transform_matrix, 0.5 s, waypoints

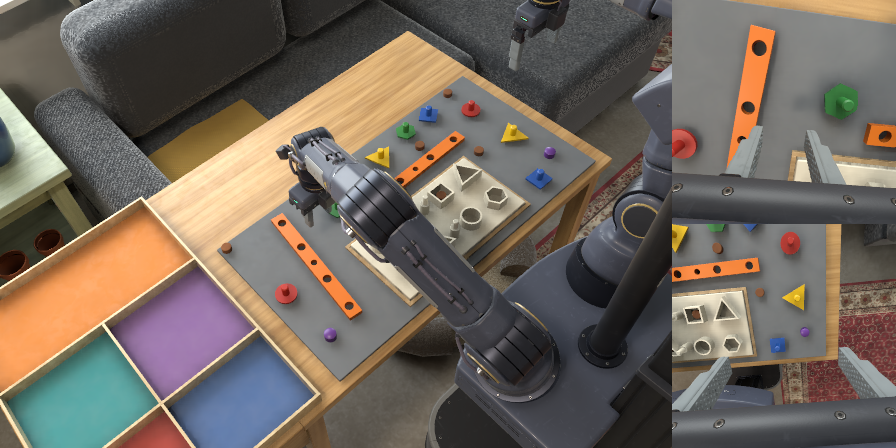R 433 -296 322, 0 0 -100, 0 -100 0, 110. L 561 208 102, 8 1 -100, 4 -100 0, 42. Base. Camera -159 672 1233, 48 -34 -81, -65 -75 -7
right matrix: 1.000 0.000 0.000 0.433 0.000 -1.000 -0.002 -0.296 0.000 0.002 -1.000 0.322; gripper: 0.110
left matrix: 0.996 0.036 0.077 0.561 0.036 -0.999 0.006 0.208 0.077 -0.003 -0.997 0.102; gripper: 0.042
base: 0.000 0.000 0.000

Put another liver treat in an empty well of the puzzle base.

right matrix: 1.000 -0.001 -0.001 0.433 -0.001 -1.000 -0.001 -0.296 -0.001 0.001 -1.000 0.322
left matrix: 0.976 0.099 0.192 0.674 0.096 -0.995 0.023 0.368 0.194 -0.004 -0.981 0.093
